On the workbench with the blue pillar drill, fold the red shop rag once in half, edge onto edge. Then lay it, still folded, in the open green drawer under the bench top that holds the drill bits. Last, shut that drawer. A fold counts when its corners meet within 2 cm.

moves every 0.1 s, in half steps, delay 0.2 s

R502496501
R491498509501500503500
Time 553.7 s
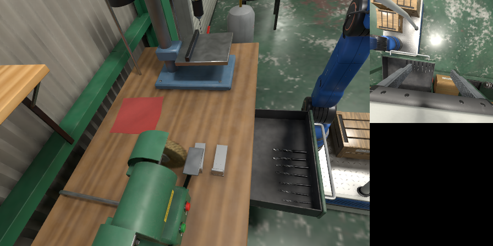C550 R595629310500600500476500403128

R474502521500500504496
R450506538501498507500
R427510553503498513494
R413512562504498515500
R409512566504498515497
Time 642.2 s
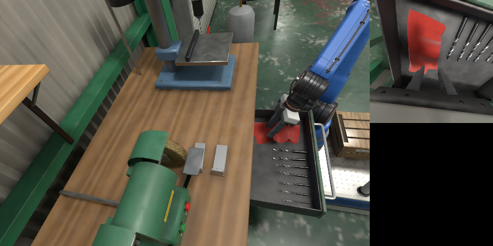C550 R557711392463593503481496402045

R532492503496536487500
R532494503494536486500
R530496504494536486500
R530496504495536488500
R528496503496536491500
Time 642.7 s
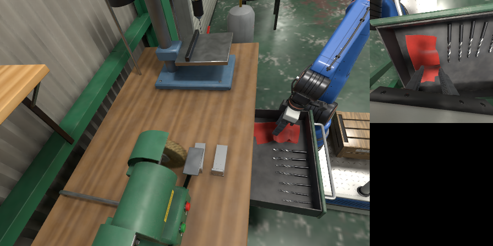C550 R566709394477597509450496414049

R525496504496536491500
R523498503495536493500
R521500502494536495500
R519500503496536496500
R516500504495536497500
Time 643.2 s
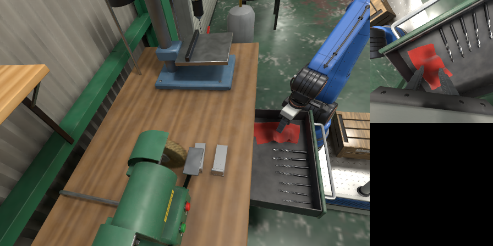C550 R573709395489599509423498436049

R514502503495538497500
R514502503496538498500
R514502503496538498500
R514502503496536500500
R514502503496536500500
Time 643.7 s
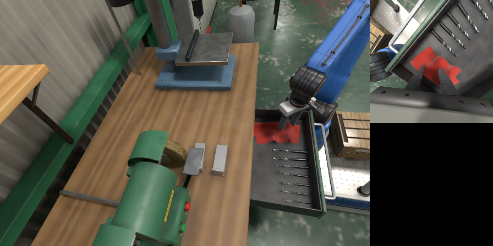C550 R577710396495600508406498466049

R514502503496538500500
R514502503494538499500
R513502502494536499500
R513502502496536498500
R513502500496536498500
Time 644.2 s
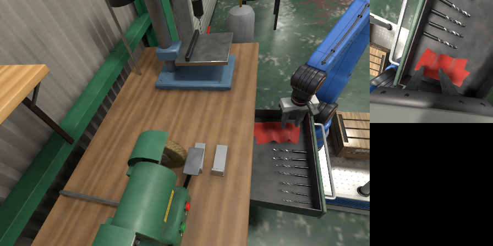C550 R581712397498600504400498502049

R513500500496534500500
R511500501496528500500
R506500501498518499500
R504500500500510500500
R503498499500506500500
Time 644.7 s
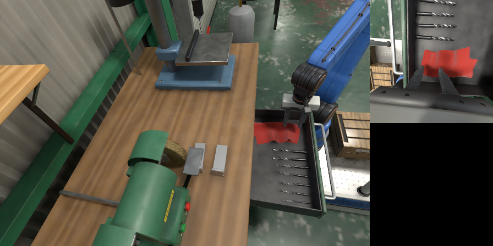C550 R584713398499600500406499533049

R503498499500504500500
hold
hold
hold
R499508497500502500503
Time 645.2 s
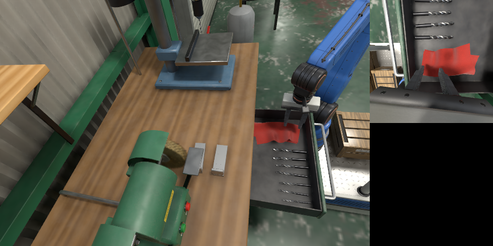C550 R584713398500600500408500538049

R500522496
R500528496500502500500
R500528496500504500500
R502522496
R502512496
hold
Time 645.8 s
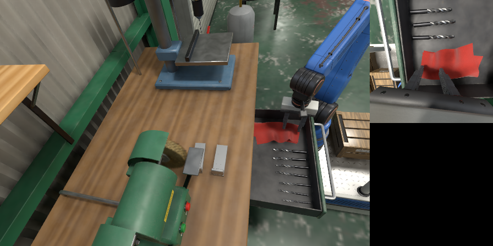C550 R584719398500600500409500541052

hold
R501498498
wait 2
R501502498
R501506498
R502510501
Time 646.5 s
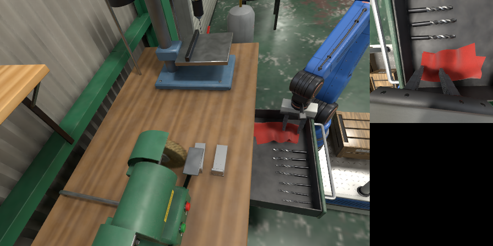C550 R584721397500600500409500541052

R502510501
R501508498
R499508497
R501508498
R503508499
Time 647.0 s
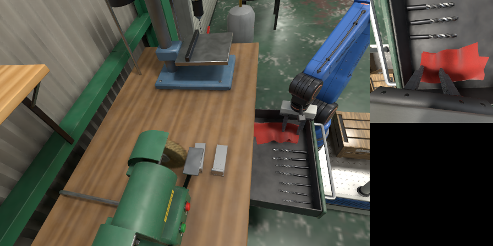C550 R584724397500600500409500541052

R501498498
hold
hold
hold
hold
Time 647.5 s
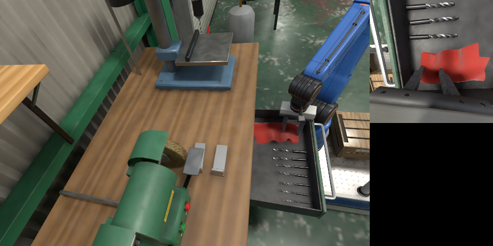C550 R584725397500600500409500541052

hold
hold
R503502499
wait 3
R501500498497500501490
R501500498496500503490
R500502500499500502490
R501500498503500499500
R501500498505500498490
R501502498505500498490
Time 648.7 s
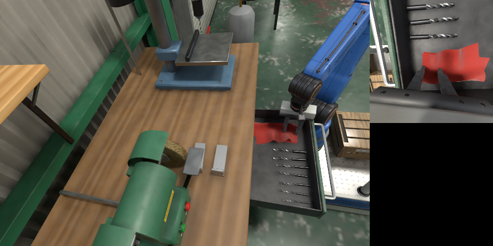C550 R584725397500600498409501541042

R501500498502500501490
R500500500498500504490
R502502501496500503490
R502500501496500503490
hold
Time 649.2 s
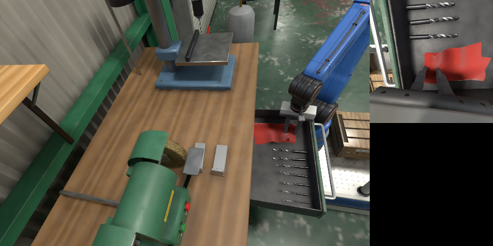C550 R584725397500600500409500541032

R501502498499500502500
R501502498500500500490
R501500498500500500490
R501500498499500502490
hold
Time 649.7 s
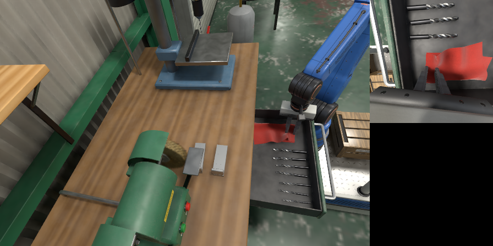C550 R584725397500600498409500541022

R501502498500500500493
R500502500500500500494
hold
hold
hold
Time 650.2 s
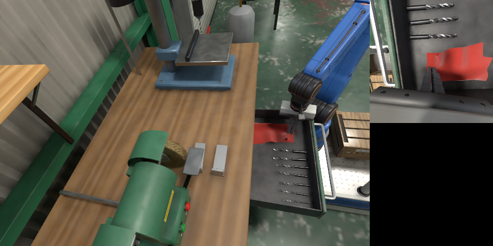C550 R584725397499600497409500541005

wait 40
R503500499503500499500
R503498499504500500500
R501496498504500500495
R501494498
R501494498
hold
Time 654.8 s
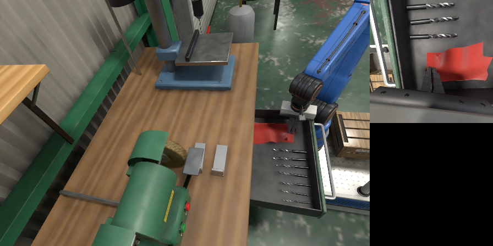C550 R584724397499600500409500541004

hold
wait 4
R501502498
R501506498
R504504497500498500500
R507502495500496500500
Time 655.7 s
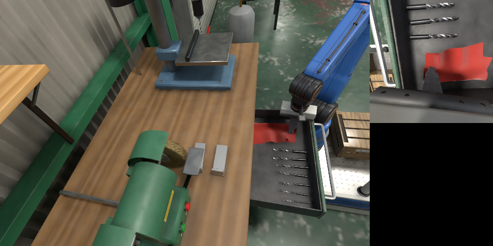C550 R584725397499600500409500541000

R513502491500494500500
R521502488500490500500
R525502486500488500500
R525502486500488500500
R520502487500490500500
